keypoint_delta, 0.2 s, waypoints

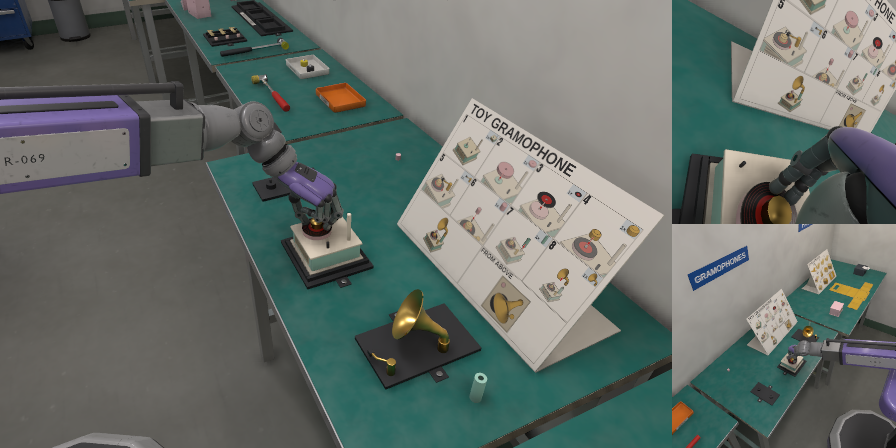R -41 608 783, -2 100 -1, 98 1 -17, 29, tips 15 26 121, 24 69 123, 6 69 123, -8 31 78, -18 32 70. Base. Camera 692, 0 62 79, 100 1 0

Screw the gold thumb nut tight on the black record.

R499499499508500478496499523t501500500i500499500m500500500r500500499l500500501 B500500500
